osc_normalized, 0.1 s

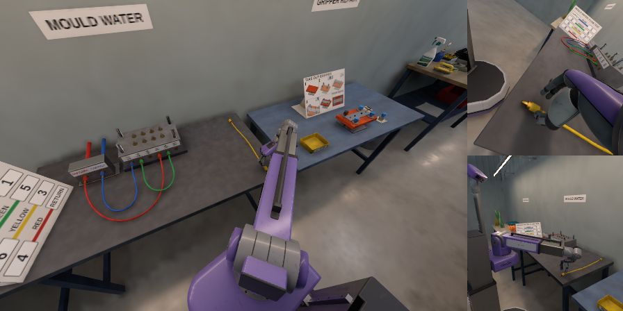R 397 -398 52, -11 7 -99, 27 96 3, 35, tips 15 23 122, 23 73 123, 6 73 123, -9 31 78, -19 32 71. Base. Camera 18 122 808, 53 -40 -75, -60 -80 0

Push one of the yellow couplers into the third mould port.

[0.000, 0.003, -0.066, 0.000, 0.000, 0.000, 0.23, 0.000, 0.000, 0.000, 0.000, 0.000, 0.000, 0.000, 0.000, 0.000, 0.000, 0.000, 0.000, 0.000, 0.000, 0.000, 0.000, 0.000, 0.000]
